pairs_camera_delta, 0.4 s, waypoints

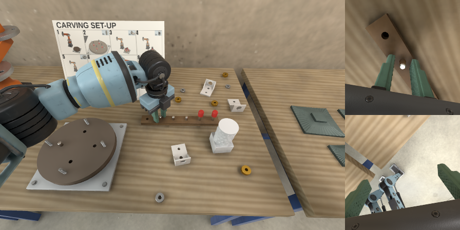R 482 138 232, 0 65 76, 82 44 -37, 110. L -48 6 567, 0 65 76, 70 -54 46, 26. Base. Head 0 50. Camera 470, 0 -64 -77

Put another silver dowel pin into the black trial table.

R: position x=+0 y=+0 z=+0 | L: position x=+1 y=+1 z=+0 rotation rx=+0.4 ry=+0.3 rz=+0.8 grip=-26 | base forward=+0 left=+0 turn_left=+0.0 | head pan=+0.1 tilt=+0.0
